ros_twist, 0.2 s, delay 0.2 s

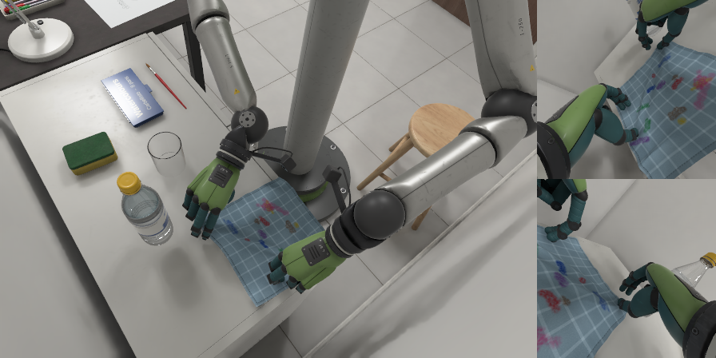R 631 213 21, 52 6 -85, 78 37 50, 13, tips 16 34 124, 24 62 126, 6 62 126, -10 40 66, -21 39 59. L 559 389 16, 3 0 -100, -94 35 -3, 46, tips 15 -16 125, 23 -77 125, 7 -77 125, -10 -40 66, -21 -39 59. Camera 749 451 684, -38 -31 -87, -71 70 6

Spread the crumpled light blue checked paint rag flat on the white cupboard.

right_twist: {linear: {x: -0.057, y: 0.020, z: 0.070}, angular: {x: 0.00, y: 0.27, z: -0.13}}
right_gripper: {position: 0.034}
right_thumb: {thumb_x: 0.002, thumb_y: -0.034, thumb_z: -0.003}
right_index: {index_x: 0.000, index_y: 0.040, index_z: -0.005}
right_middle: {middle_x: 0.000, middle_y: 0.041, middle_z: -0.003}
right_ring: {ring_x: 0.000, ring_y: 0.000, ring_z: 0.000}
right_little: {little_x: 0.000, little_y: 0.000, little_z: 0.000}
left_twist: {linear: {x: 0.000, y: 0.000, z: 0.000}, angular: {x: 0.00, y: 0.00, z: 0.00}}
left_gripper: {position: 0.049}
left_thumb: {thumb_x: 0.000, thumb_y: 0.000, thumb_z: 0.000}
left_index: {index_x: 0.000, index_y: 0.000, index_z: 0.000}
left_middle: {middle_x: 0.000, middle_y: 0.000, middle_z: 0.000}
left_ring: {ring_x: 0.000, ring_y: 0.000, ring_z: 0.000}
left_little: {little_x: 0.000, little_y: 0.000, little_z: 0.000}
